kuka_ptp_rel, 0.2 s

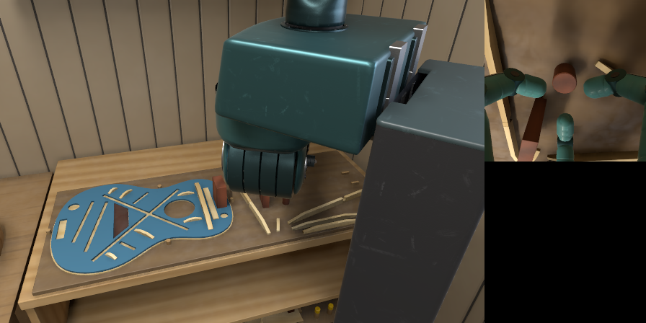R joints 68 50 63 43 -112 100, 340 -465 65, 0 0 -100, -87 -49 0, 42, tips 0 -29 136, 25 15 136, -25 15 136. Torso joints 635. Base. Camera -124 366 665, 47 -71 -52, -83 -56 0

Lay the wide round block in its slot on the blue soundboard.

PTP_REL {A1 0.02, A2 -0.74, A3 -0.65, A4 -0.36, A5 1.01, A6 -1.04}
GRIP(41.7)
